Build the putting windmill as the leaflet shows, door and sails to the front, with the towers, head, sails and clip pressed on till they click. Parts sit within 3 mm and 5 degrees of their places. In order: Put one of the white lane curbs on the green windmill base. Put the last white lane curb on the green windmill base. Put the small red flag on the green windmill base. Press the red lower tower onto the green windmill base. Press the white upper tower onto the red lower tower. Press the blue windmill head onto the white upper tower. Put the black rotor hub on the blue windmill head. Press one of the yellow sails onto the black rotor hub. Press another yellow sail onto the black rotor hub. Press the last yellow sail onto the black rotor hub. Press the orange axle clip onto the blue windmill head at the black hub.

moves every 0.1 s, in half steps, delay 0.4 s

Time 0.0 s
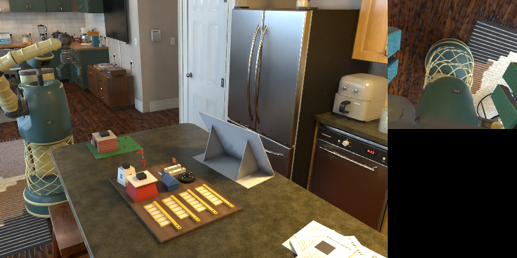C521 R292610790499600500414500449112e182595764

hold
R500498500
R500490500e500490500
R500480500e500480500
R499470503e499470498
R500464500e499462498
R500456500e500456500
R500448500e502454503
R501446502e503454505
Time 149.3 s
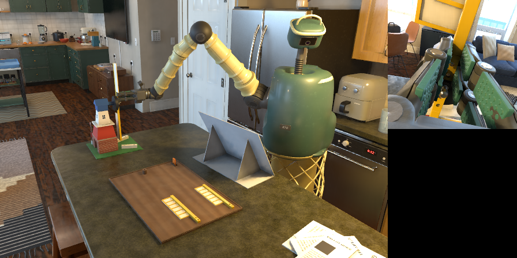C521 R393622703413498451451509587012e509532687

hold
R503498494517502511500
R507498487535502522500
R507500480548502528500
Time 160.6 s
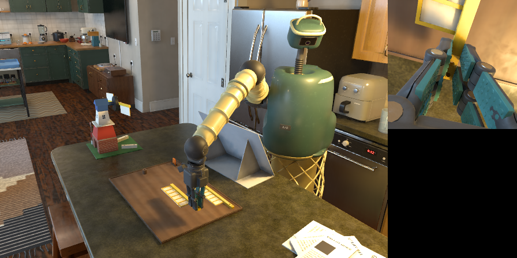C521 R502670517500600500584500554013e562563611

R467396560496470509500
R455418584495454516500
R447446603497438523500
R445466611498428529500
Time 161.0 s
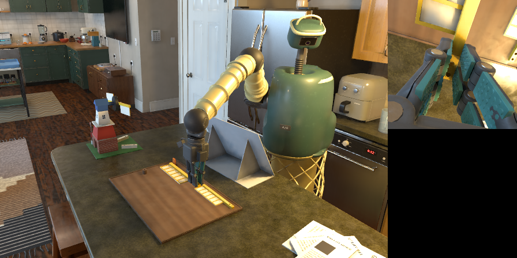C521 R502647518500600499583500556013e563554616

R445482615502422533500
R447490614504418537500
R445498615508418539500
R445502615513422541500
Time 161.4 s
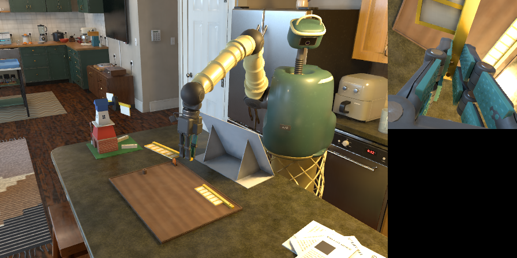C521 R493629535490599494560511579013e564535631

R445506615517424543500
R447506614520426544500
R447508614524428546500
R445510615527430549500
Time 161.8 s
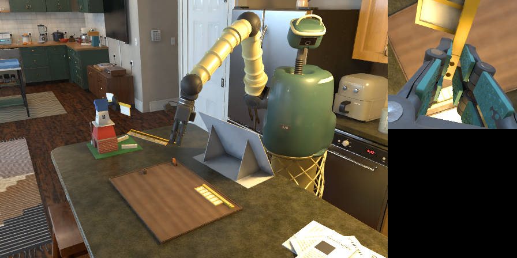C521 R480627559471594484501517598013e563518653

R443512612531434551500
R442512610535436554500
R440508611537440555500
R439504612538444557500
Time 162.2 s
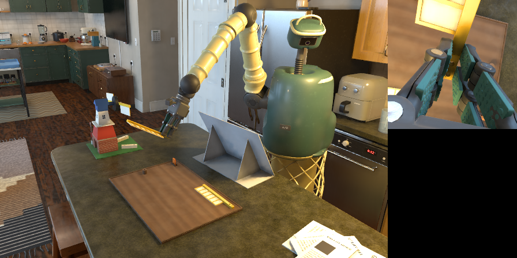C521 R467629587451583473440491580013e563508672

R443504607540450556500e566566360
R450504599539456554500e525566385
R449506597540460556500e487562411
R447510598543462556500e463566420
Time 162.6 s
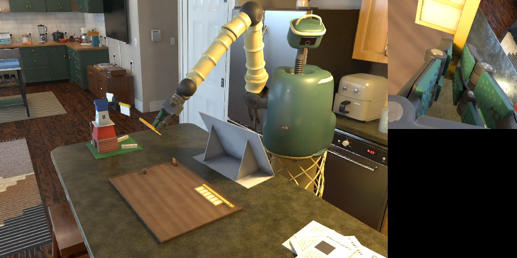C521 R456631608438571466423453543013e571508667

R447512598544466555500e449586409
R447510598545468557500e436608398
R446508601547470561500e419624403
R447510607551474563500e402632417
